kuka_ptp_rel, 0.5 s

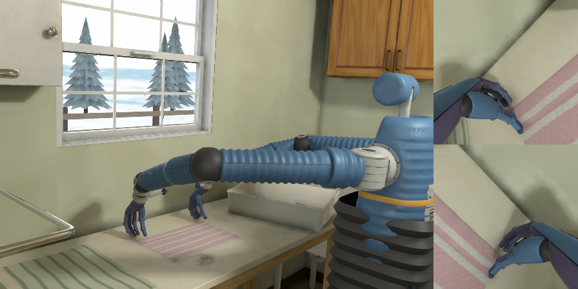R joints 87 1 -105 64 73 -66 69, 823 190 35, -27 0 -96, 96 0 -27, 44, tips 15 12 144, 23 71 142, 6 71 142, -11 72 137. L joints 94 54 -115 73 91 -50 21, 831 542 36, -27 -1 -96, -96 0 27, 45, tips 15 -12 144, 23 -71 142, 6 -71 142, -11 -72 137. Torso joints 452. Camera -521 1585 703, 66 -73 -16, -73 -68 5

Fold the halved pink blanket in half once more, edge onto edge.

R: PTP_REL {A1 3.14, A2 0.53, A3 -1.38, A4 2.83, A5 -3.30, A6 0.98, A7 3.90}
R: GRIP(44.2)
L: PTP_REL {A1 2.94, A2 1.54, A3 -0.78, A4 2.92, A5 -3.07, A6 3.43, A7 2.94}
L: GRIP(44.8)
SET_torso({t1 -1.4})
